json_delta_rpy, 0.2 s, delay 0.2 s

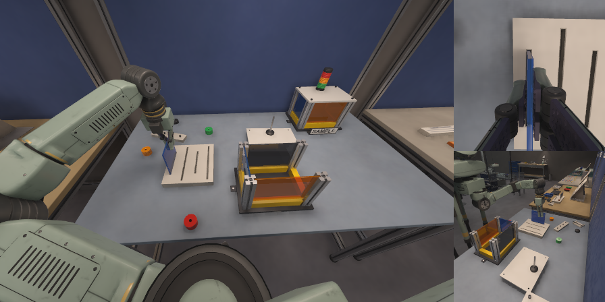R 716 77 109, 14 -3 -99, -20 -98 0, 4. Base. Camera 235 -22 499, 69 -19 -70, -27 -96 0

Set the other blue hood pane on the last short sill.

{"arm": {"position": {"x": 0.2, "y": 0.6, "z": 13.0}, "grip": 0.00}}
